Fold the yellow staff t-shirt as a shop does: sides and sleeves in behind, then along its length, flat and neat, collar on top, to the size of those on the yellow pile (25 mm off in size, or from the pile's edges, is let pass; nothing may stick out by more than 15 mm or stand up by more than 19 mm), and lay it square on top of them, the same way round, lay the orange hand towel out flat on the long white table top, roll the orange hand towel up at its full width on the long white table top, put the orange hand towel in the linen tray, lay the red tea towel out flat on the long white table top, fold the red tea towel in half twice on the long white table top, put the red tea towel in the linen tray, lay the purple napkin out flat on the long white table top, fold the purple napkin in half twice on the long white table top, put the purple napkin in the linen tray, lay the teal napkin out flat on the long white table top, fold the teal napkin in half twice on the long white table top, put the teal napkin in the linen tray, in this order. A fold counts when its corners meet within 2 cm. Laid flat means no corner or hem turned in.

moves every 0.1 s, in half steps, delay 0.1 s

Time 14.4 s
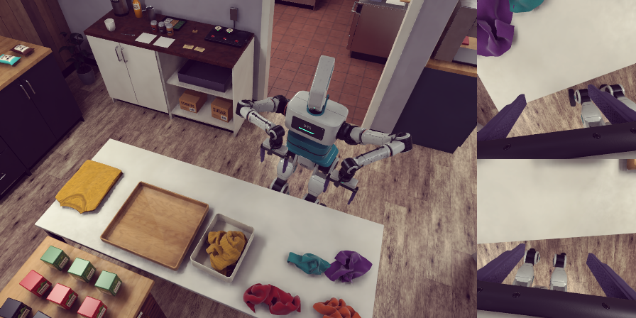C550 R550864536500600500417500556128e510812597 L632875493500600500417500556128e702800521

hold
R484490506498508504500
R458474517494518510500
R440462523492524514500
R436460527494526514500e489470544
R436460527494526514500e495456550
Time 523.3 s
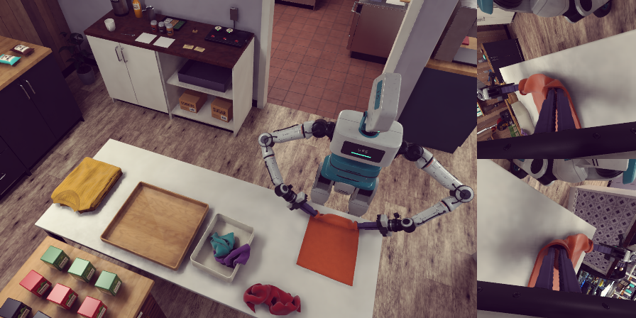C550 R615926493578556473558418499008e543856577 L670926474421555528547583469004e782850480

R502500500500500500504
R500500500
R496500502
R488498504
R482498506498498500500
R478498506
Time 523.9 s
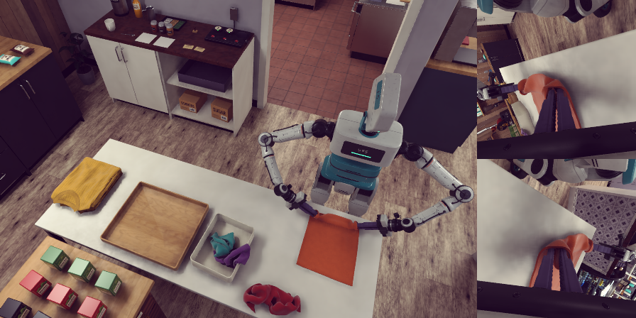C550 R613926494579556473558418500012e542855578 L670926474421555528547583469004e782850480

R476498506
R478498508498500502500
R480498508498498502500
R478498508498498500500
R478496506498498500500
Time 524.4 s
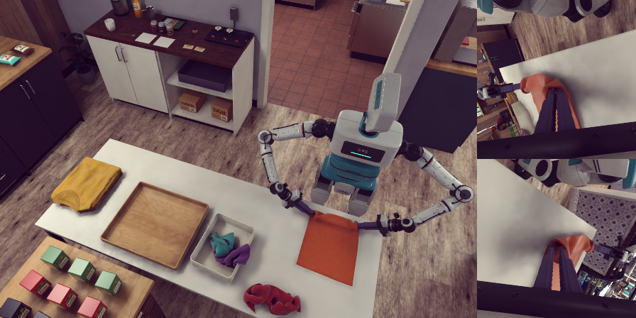C550 R606925496578556473558419502012e542853580 L670926474421555528547583469004e782850480

R480488506494494504500
R480478504488490510500
R480472502486488512500
R482472502488488510500
R480474504488488510500
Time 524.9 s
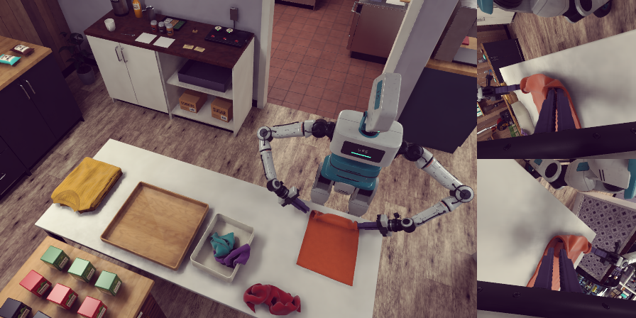C550 R601920497576560474564424514012e540848583 L670926474421555528547583469004e782850480

R482474502488490510500
R488484500492494506500
hold
R500500500
hold
L500500500498500500509
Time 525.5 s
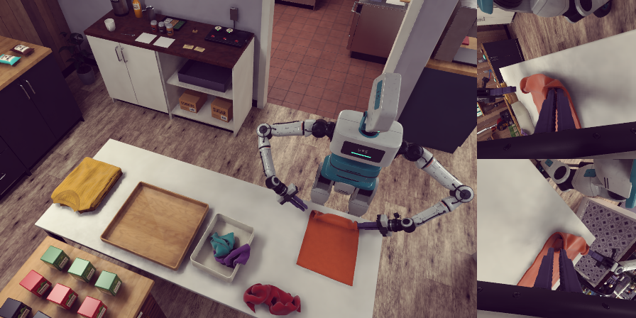C550 R598916497574562475567429522012e540845584 L670926474421555528547583469004e782850480

hold
L502500500498500500514
L502500500498502500503
L500498498498502500491
L500498498498502502500
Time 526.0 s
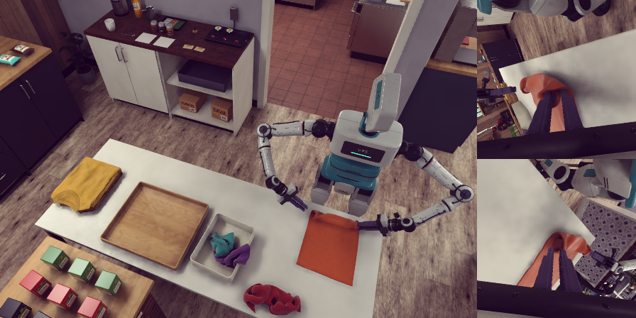C550 R598916497574562475567429522012e540845584 L670926474422556528547582467018e782850480

L502500498498502502500
L510500496
L518498494498500500504
L524498492496502500500
L524498494
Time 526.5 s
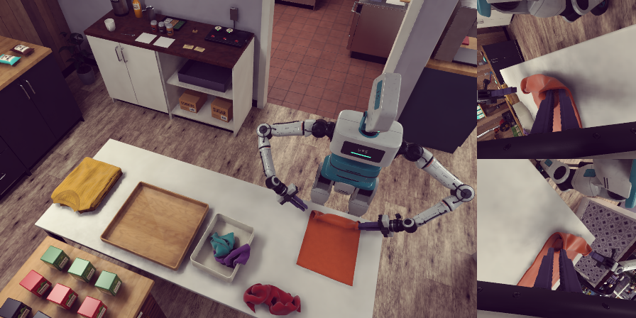C550 R598916497574562475567429522012e540845584 L673925473421555527546582465011e784849482

L522498492
L522498492498502502500
L522498492
L522496492498502500500
L520486492492506500500
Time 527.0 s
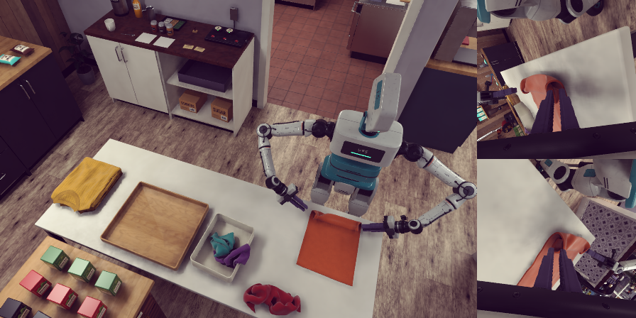C550 R599916497574562475567429522012e540845584 L679925470421555528544582463011e787846484

L516478490486510500500
L516474488484510498500
L516472488482510498500
L516470488482512500500
L514474490484512500500
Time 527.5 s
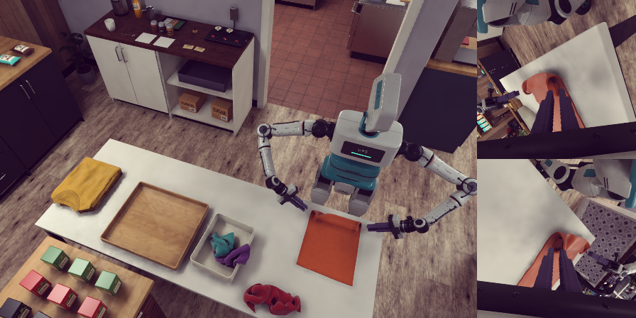C550 R598916497574562475567429522012e540845584 L684918467424560526541575448011e790841486

L508484494
L502496498498502500500
hold
hold
R502496500490488506505 L498498502490512502505
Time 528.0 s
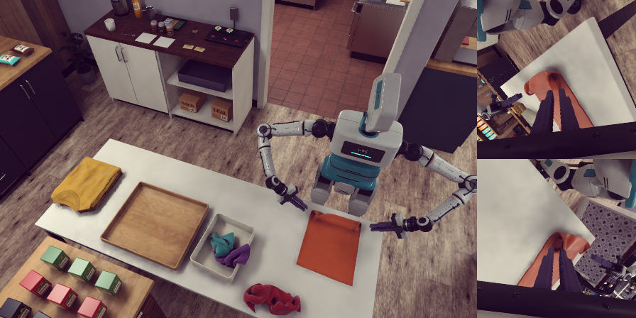C550 R598916497574562475567429522012e540845584 L685915466425561526538572442011e791839486

R506494500480478510503 L496496502478522504503
R508494498478476512500 L494494500474526504500
R506494498478476512505 L494494502474526504505
R506494498478476512500 L494494504476526504500
R508496500478476512500 L494494502476526504504
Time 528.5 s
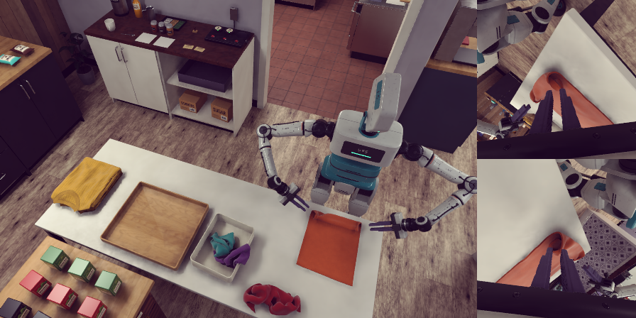C550 R600914497572565478566443549017e540845583 L684914466429564529520558421014e789840485

R508496500478476512500 L494494502474526502500
R506496498478476514504 L496496502474524502503
R506494498480476514500 L494496502476524504500
R506494498480478512500 L494494502476526504500
R504496498478476512500 L494494502476526504500
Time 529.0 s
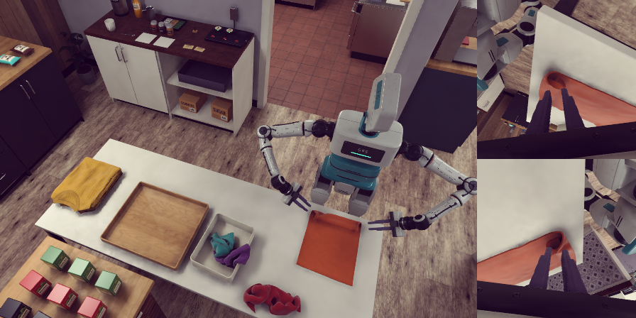C550 R602913497568570480558464573021e540846581 L682912467434569530496537407021e788841483

R504496500478476512504 L494496502474526504503
R506496498478476512500 L494496502474526504500
R506496498478476512500 L496494502476526504500
R506494498478476512500 L496494502476526504500
R506494498478476512504 L494496500476524504504
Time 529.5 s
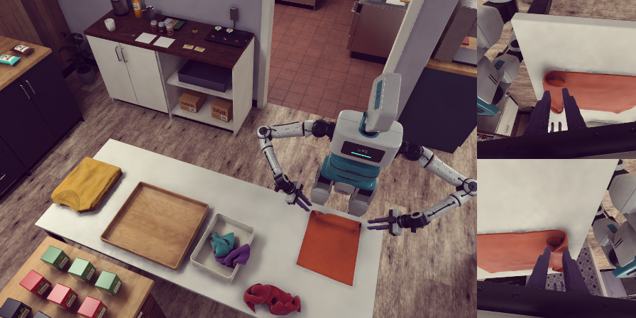C550 R604912496564574481542488590025e540846581 L680910468438573529472513405024e787841482

R506494498480478512500 L494496500476524504500
R508494498480478512500 L494494502474526504500
R506494498478476512500 L496494500474526504500
R506494496478476512503 L496494500476526502504
R506494496478476512500 L494494500476526502500
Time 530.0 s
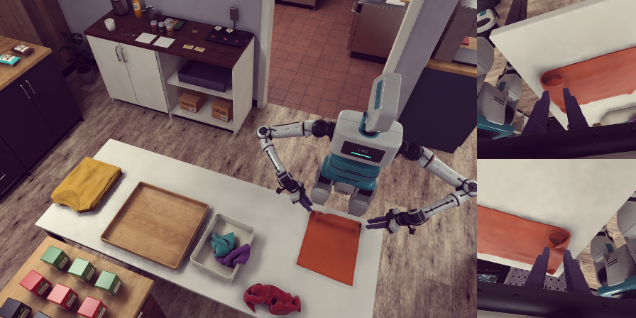C550 R605910496559578479521511597032e539846580 L679908468442577525449490415032e786842481

R506496496478476512503 L494496500476526504503
R510498498480474512500 L494498504478528504500
R514502498484470512504 L492500506480530502503e490500486
R516504496486468512500 L490502504480530502500
R516504496486468512503 L490504504480530502503
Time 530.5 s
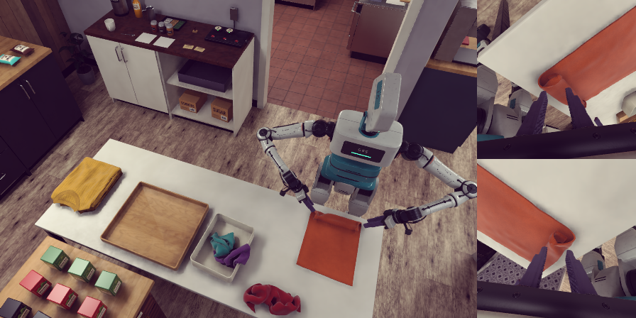C550 R609910494555581480492529595039e540849576 L676908469446581524429471436038e783842478

R516502498484470512500e502508476 L490504508480530502500
R516502498484470512503e502506478 L492502506480530502504
R514502496484470512500e504510476 L492502506482532500500
R516502496486468510503 L492502504482532500503
R514502496486468510500 L492502504480530502500
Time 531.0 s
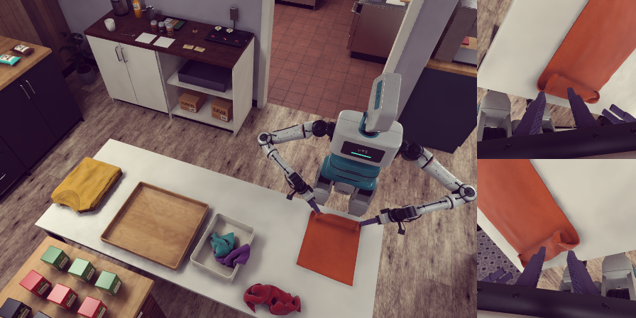C550 R613911494551584484461539583048e541852570 L674909471452584524415461466048e779845474

R514502496484470512503 L490502504480530502503
R516502496484470512500 L490502506482532502500
R516502496484470512504 L490502506482532502503
R516502496484468512500 L492502504480530502500
R514502496484468510503 L492502506480530502503
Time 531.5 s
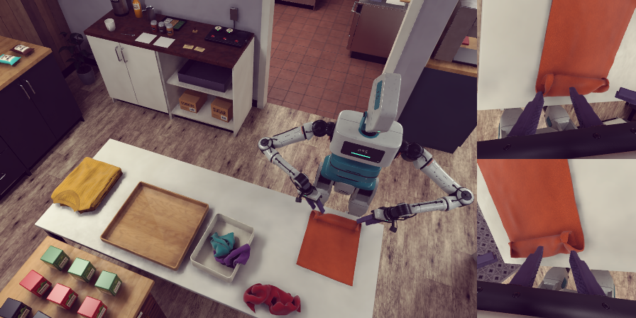C550 R617911493545588486434544561055e542855563 L671909473456587522411455500054e775847471

R514502496486470510500 L492502504480530500500
R516502496486470512503 L490502504480530500504
R516502494484470512500 L490502504482530502500
R514502494484468512503 L492502504482532502503
R514502496484468512500 L492502504480532502500
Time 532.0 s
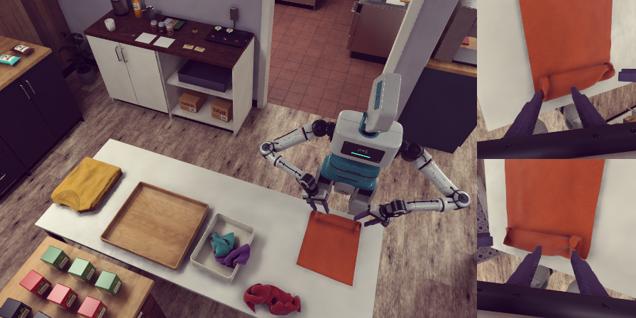C550 R621912491540591486415542532064e544857557 L669910474461590518417457535064e771848468

R516502494484470510500 L490502504480530502500e484496488
R512504496488468510500 L492504504484532500500
R508506500490466510505 L494506504488532500504
R508506500492466508500 L496506504488532500500
R508504498492464508500 L496506504488534500500
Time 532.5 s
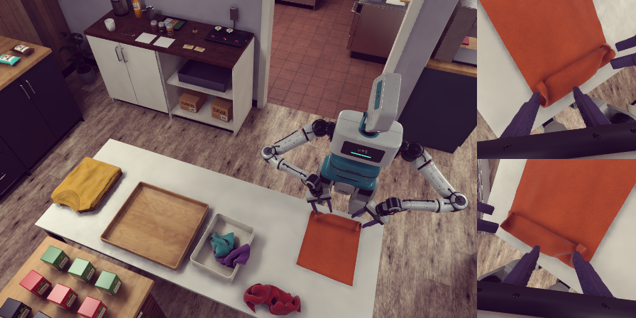C550 R624913490536593487407536498069e546858551 L667911476465592515432464564068e766848465

R508506498492464508500 L494508504488534500500
R508506498490466508504 L494508504488532500505
R508506500490466508500 L494506504488532500500
R508506500492464508500 L496506504488534498500
R508506498492464508500 L496506504488534498500
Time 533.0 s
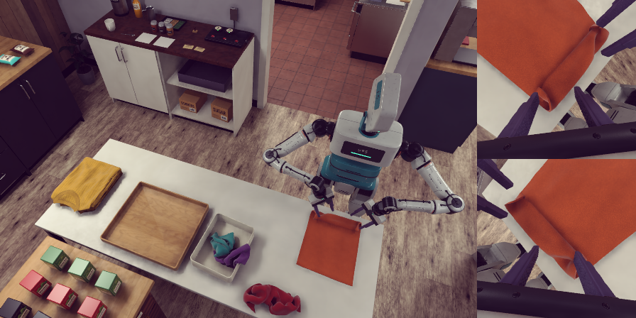C550 R626915490532594491411527464073e548858545 L666913477470594515457472586073e761849462

R508506498492466508504 L494506504488534500504
R508506500490466508500 L496508504488532500500
R508504500490464508500 L496508504488532500500
R508504498492464508500e506492478 L496506502488534500500
R506506496492466508505 L496506502488534500504
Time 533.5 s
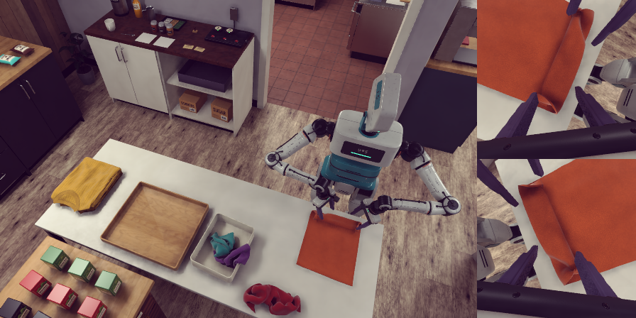C550 R628916490527596493427516434077e551858540 L665915478475596513487483598077e756849460

R506506498492466508500 L494506502488532500500
R506506500490464508500 L494506504486532500500
R508506498490464508500 L496508504486534498500e480492490
R508504498492466508504 L496508502488534498505e482492490
R508504498492466508500 L494506502488534500500
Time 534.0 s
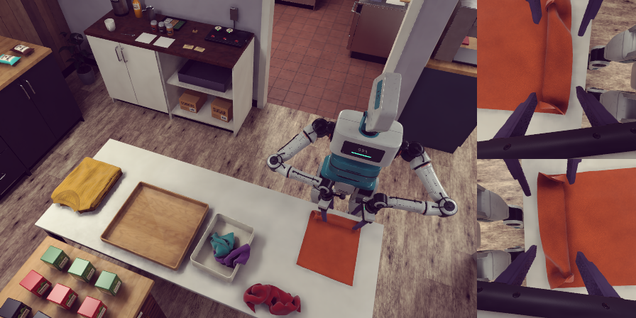C550 R630918489522597493452505412086e553856535 L664917479479597509519495598086e751848458

R508506498492468506500 L496506504490530500500
R504502498494480504500 L498502502494518500500
R502500498 L498500500498506500500
L500500500
hold
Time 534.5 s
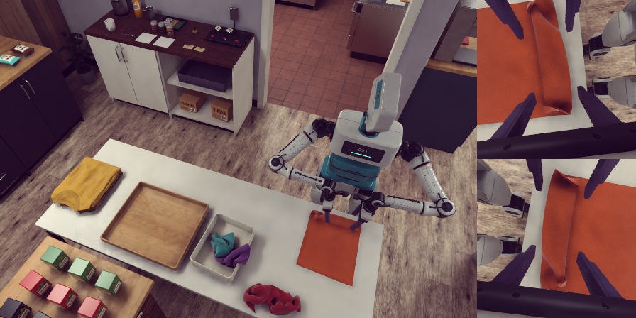C550 R631919489519598493467499406086e554856532 L664918479480598507534500594086e749848457

R500502500 L500502500
R500516500 L500514500
R500530500 L498526500
R502534500 L498532500
R502534500 L498532500
R502534500 L498530502
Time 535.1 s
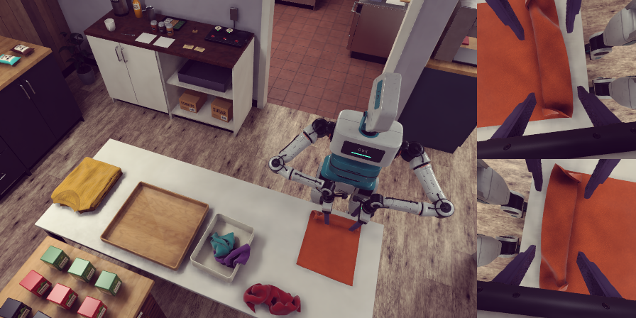C550 R631925489519598493466500406086e555859534 L663924479480598507534500594086e749852458

R500532500500500500491 L498528502500500500491
R502520502 L500518502
R502506504500500500481 L502506504500500500480
R502500506 L502500506
R500500506500500500471 L502498506500500500470
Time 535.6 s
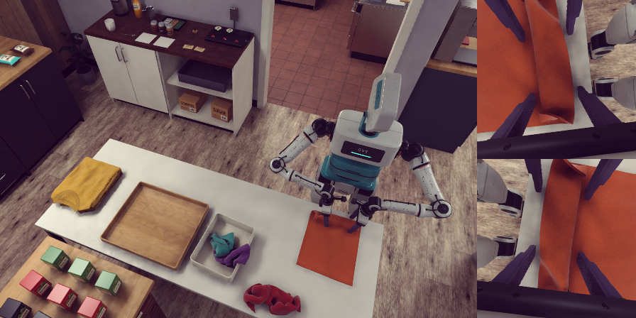C550 R632930489519598493467500406074e556861534 L663928480480598507534500594078e749854459

R500500506 L502500506
R502500506500500500490 L504500504500500500490
R502500506 L504500504
R502500506500500500490 L502500504500500500490
R502502506500500500490 L500500506500500500490
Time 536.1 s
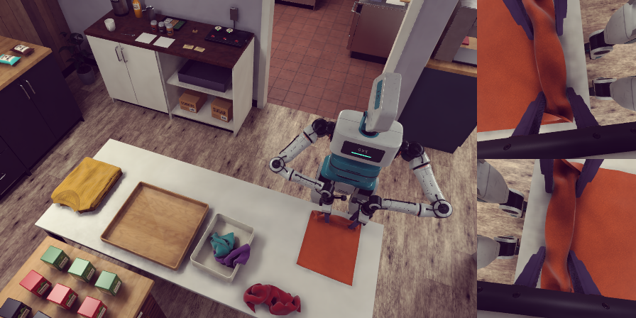C550 R632930491519598493467499406037e556862535 L664928481480598507534500594037e749854459

R502502506 L502500506
hold
L500500500
R500500500
R500500500500500500505 L500500500500500500505
hold
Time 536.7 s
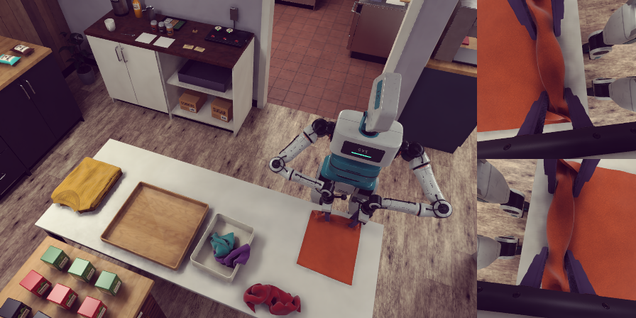C550 R633930492519598492467499406036e556862535 L664928482480598507534500594036e749854459

hold
L500500500500500500496
R500500500500500500497
hold
hold
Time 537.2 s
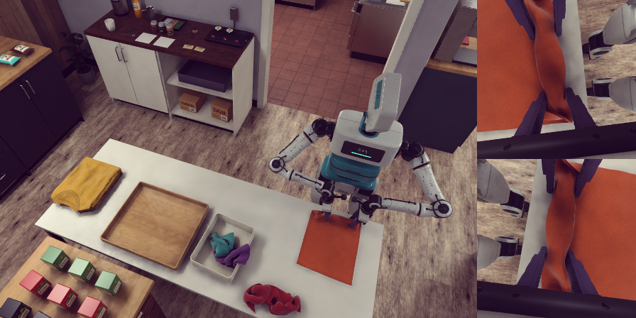C550 R633930492519598492467499406041e556862535 L664928482480598507534500594041e749854459

hold
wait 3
R500500500500500500509 L500500498500500500510
hold
hold
hold
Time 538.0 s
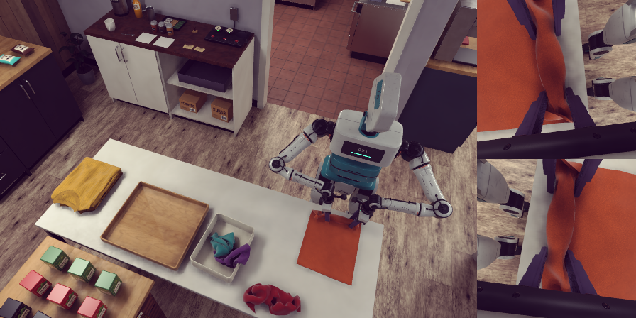C550 R633930492519598492467499406039e556862535 L664928482480598507534500594047e749854459

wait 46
R500500500500500500509 L500500500500500500509
hold
R500500498 L498500498
hold
hold
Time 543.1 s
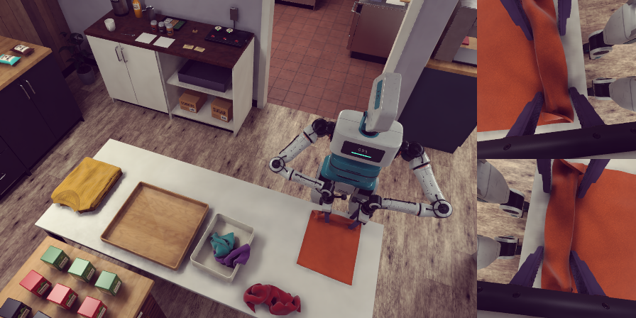C550 R633930491519598492467499406056e556862535 L664928482480598507534500594056e749854459

hold
R498490500500498500500 L502488500498504500500
R494470502498492502500 L502470498496512502500
R492456502494488502500 L502458496494516502504
R490454502494488502505 L502454496494516502500
